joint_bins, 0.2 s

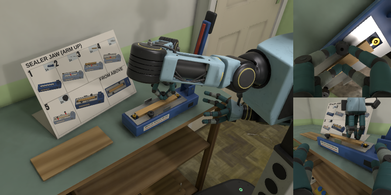R joints -28 11 -67 118 -66 -10 135, 205 196 93, 56 83 -2, 83 -56 1, 112, tips 19 -66 131, 19 66 131, -19 66 131, -19 -66 131. L joints -16 105 5 133 -87 71 -72, 342 317 85, 0 0 -100, -45 -89 0, 19, tips 19 17 131, 19 -18 131, -19 -5 127, -19 6 127. Torso joints 650. Base. Camera -430 750 757, 71 -33 -62, -39 -92 4

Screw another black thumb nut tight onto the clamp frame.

128 128 128 128 128 128 128 255 128 128 128 128 128 128 128 128 128 128 128 128 127 127 129 124 129 129 72 10 128 128 128 128 128 128 128 128 128 128 128 128 128 128 128 128
